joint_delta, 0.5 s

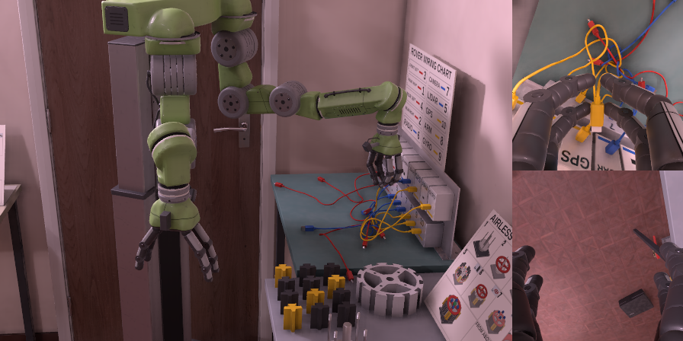R joints 63 5 83 29 110 160 43, 297 -618 265, 0 0 -100, 100 7 0, 126, tips 18 -74 147, 18 74 147, -18 74 147, -18 -74 147. L joints -4 4 82 18 47 -130 17, 570 162 194, 1 0 -100, -83 56 0, 4, tips 19 10 147, 18 -10 146, -18 -14 148, -18 14 148. Torso joints 803. Base. Camera 847 -1629 918, -33 87 -37, 93 36 1

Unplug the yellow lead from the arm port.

R500500500501500500500500 L510418602473495507702501i500500500m500514495r500487495 B500500500
